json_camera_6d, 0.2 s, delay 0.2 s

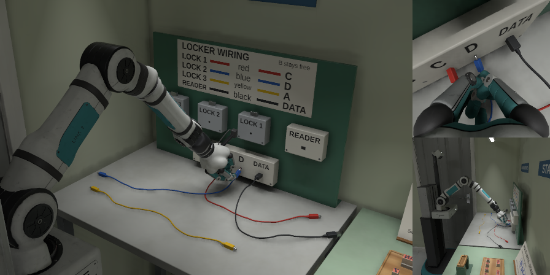R 86 120 1530, 56 54 63, -29 84 -46, 9, tips 0 20 122, -21 6 82, 4 4 144, -8 10 149, 11 13 101. Base. Camera 788, 1 -91 -41
{"arm": {"position": [0.086, 0.120, 1.530], "rotation": [0.777, -0.080, -0.625, -0.285, 0.839, -0.463], "gripper": 0.009, "thumb": [0.000, 0.020, 0.122], "index": [-0.021, 0.006, 0.082], "middle": [0.004, 0.004, 0.144], "ring": [-0.008, 0.010, 0.149], "little": [0.011, 0.013, 0.101]}, "base": [0.000, 0.000, 0.000]}

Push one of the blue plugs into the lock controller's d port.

{"arm": {"position": [0.089, 0.116, 1.531], "rotation": [0.776, -0.080, -0.625, -0.285, 0.840, -0.461], "gripper": 0.009, "thumb": [0.000, 0.026, 0.110], "index": [-0.020, 0.006, 0.092], "middle": [0.003, 0.003, 0.144], "ring": [-0.004, 0.005, 0.146], "little": [0.018, 0.009, 0.094]}, "base": [0.000, 0.000, 0.000]}
